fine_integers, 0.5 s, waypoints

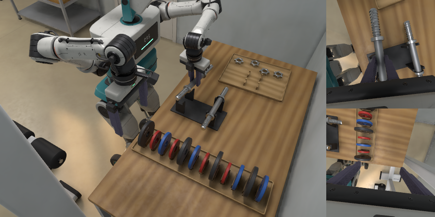R 378 -436 359, 0 0 -100, 0 -100 0, 128. L 404 14 155, 3 18 -98, 99 -15 0, 25. Base. Camera 730 -817 988, -34 55 -76, 86 51 -1
37762,-43609,35895,31409,0,-22,12800,40353,1420,15496,-22917,-19648,-2076,2460,0,0,0

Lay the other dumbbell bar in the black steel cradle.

37733,-43694,35918,31416,-2,-1,12800,37513,-2815,13496,-21370,-21257,-1844,21,2,3,3
